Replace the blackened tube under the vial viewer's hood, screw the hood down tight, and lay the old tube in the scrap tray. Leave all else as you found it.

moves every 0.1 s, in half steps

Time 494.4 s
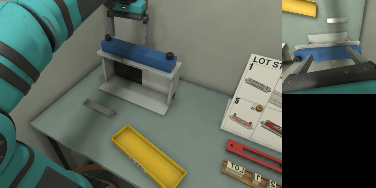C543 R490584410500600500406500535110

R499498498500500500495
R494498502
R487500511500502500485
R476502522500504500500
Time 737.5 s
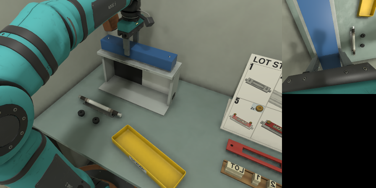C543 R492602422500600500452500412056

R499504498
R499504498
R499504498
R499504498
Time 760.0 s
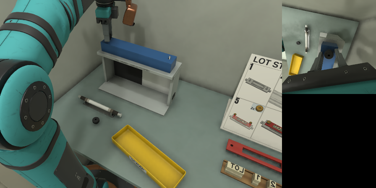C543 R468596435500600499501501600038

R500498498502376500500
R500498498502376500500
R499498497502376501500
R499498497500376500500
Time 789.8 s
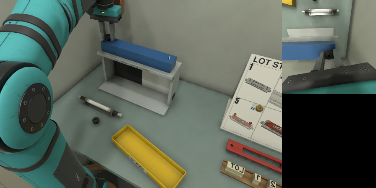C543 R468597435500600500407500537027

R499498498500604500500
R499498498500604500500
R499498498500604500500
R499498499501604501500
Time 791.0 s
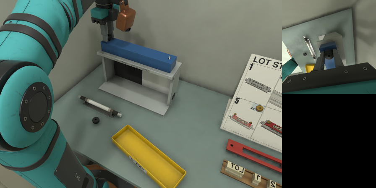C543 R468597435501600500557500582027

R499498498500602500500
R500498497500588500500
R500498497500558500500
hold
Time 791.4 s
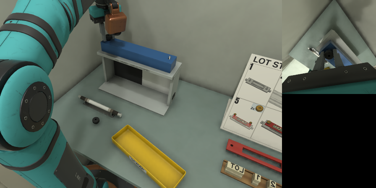C543 R468597435500600500587500549027

hold
hold
hold
R499498497500500500515
hold
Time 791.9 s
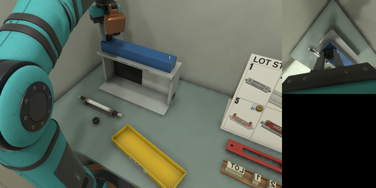C543 R468597435500600500588500547028

hold
hold
hold
R501498498500482500500
R501498498500446500500
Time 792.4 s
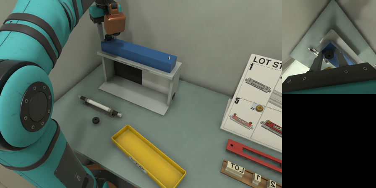C543 R468597435500600500587500549042

R501498498500412500500
R501498498500390500500
R500498497500384500500
R499498498502382499500
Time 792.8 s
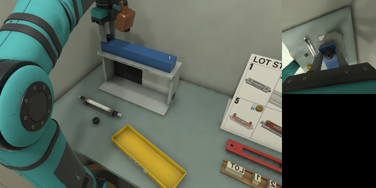C543 R468597435500600500548500587042

R499498498502380499500
R499498498502380499500
R502498498500380500500
R500498496500380500500
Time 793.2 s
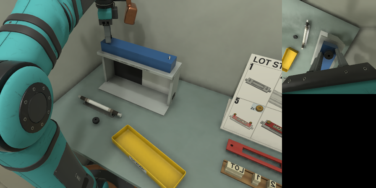C543 R468597435501600500482500598042

R500498498500380500500
R499496497500380500500
R499496497500380500500
R500498497501380498500
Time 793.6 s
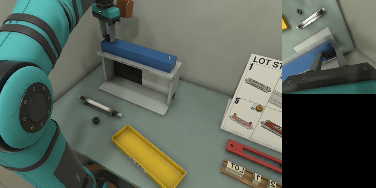C543 R468597435500600500423500564042

R500498497502380499500
R499498498500382500500
R500498500500382500500
R500498500500380500500
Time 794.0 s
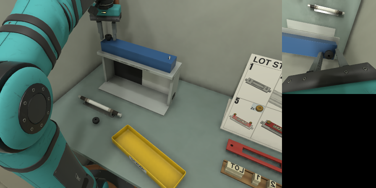C543 R468597435501600501400501501042

R500498498500392500500
R501498496500426500500
hold
R499498497
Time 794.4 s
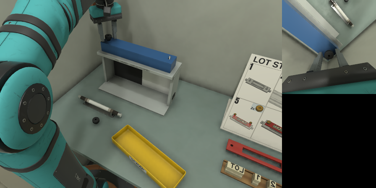C543 R468597435500600501411501454042

hold
hold
hold
R501498498500500500496
hold
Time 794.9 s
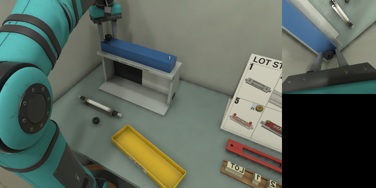C543 R468597435500600501412501453040

R501498498500500500496
R499498497500500500496
R498498499500500500496
R498498499500500500496
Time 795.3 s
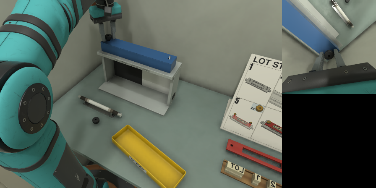C543 R468597435500600501412501453032

R501498498502500501496
R501498498502500501496
R499498497500500500496
hold
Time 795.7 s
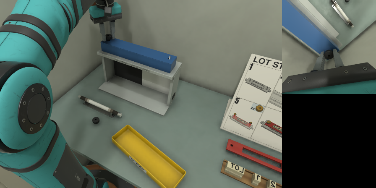C543 R468597435500600501412500453027

hold
R499498497500500500496
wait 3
R501498498500510500500
R501498498500538500500
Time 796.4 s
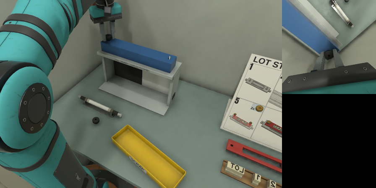C543 R468597435500600501410500455027

R501498498500570500500
R501498498500592500500
R501498498500602500500
R500498498502604500500
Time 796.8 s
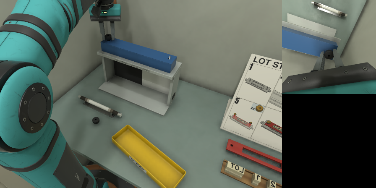C543 R468597435500600501400500505027

R500498498502604500500
R500498496502604502500
R501498496501604502500
R501498497501604502500
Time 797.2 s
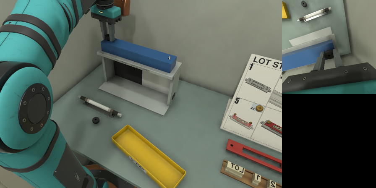C543 R468597435501600501420500561027

R501498497500602500500
R500498497500602500500
R500498497500604500500
R499498497500604500500
